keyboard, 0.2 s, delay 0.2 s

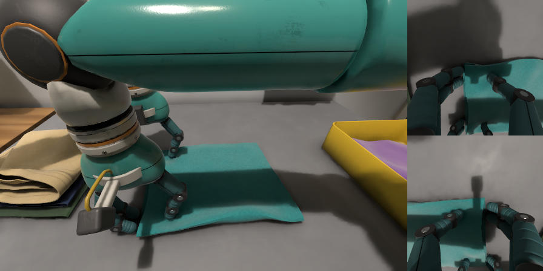R -83 252 146, 8 100 1, -99 8 -13, 41, tips 0 -30 145, 12 28 146, -12 28 146. L -101 252 287, 8 100 1, 99 -8 12, 41, tips 0 30 146, 12 -28 147, -12 -29 147. Base. Head -3 35. Camera 1051, 0 57 82, 100 0 0

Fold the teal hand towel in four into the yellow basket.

R> x27 thumb 0 8 -2 index 0 -6 -2 middle 0 -6 -2 L> x30 thumb 0 -6 -2 index 0 5 -1 middle 0 5 -1
